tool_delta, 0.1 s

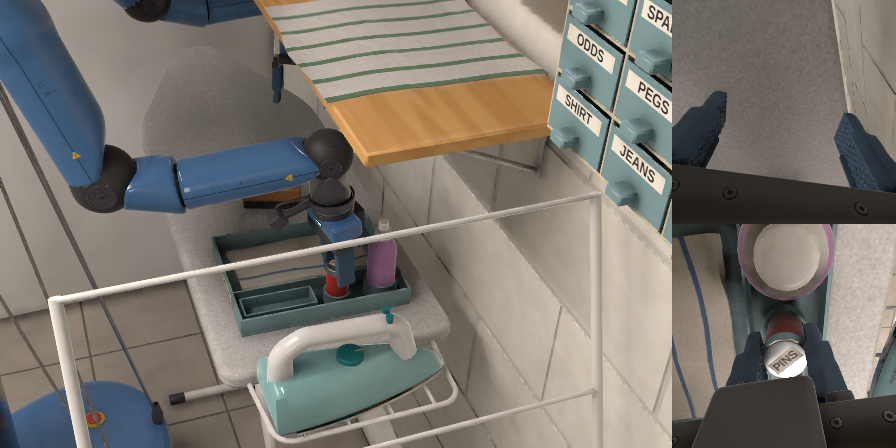R 22 944 1161, 9 99 4, 46 -1 -89, 35. L -52 928 1691, -5 97 -24, 98 0 -18, 94. Base. Camera 1890, 1 59 81, 100 -2 0

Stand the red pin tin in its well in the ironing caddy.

R500500505500500500465 B500500500
